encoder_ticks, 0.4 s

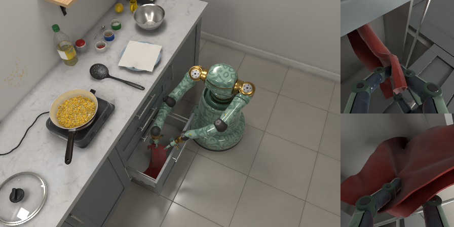R joints 64 28 -28 65 34 -88 -53, 574 -268 454, 16 -5 -99, 45 90 2, 0, tips 0 0 96, 0 7 99. L joints 94 -8 -116 56 19 -22 -69, 566 -191 465, 58 -58 -57, 70 0 72, 0, tips 0 2 97, 0 -5 97. Torso joints 21. Camera 1258 266 2193, -47 -27 -84, -45 89 -3
2778,2372,1730,2791,2440,1042,1440,0,0,0,96,0,7,99,3114,1952,727,2684,2260,1803,1260,0,0,2,97,0,-5,97,21

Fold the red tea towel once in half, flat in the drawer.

2854,2356,1717,2740,2444,1040,1374,0,0,20,83,0,-26,74,3139,1966,760,2699,2194,1780,1261,0,0,-15,85,0,19,81,21
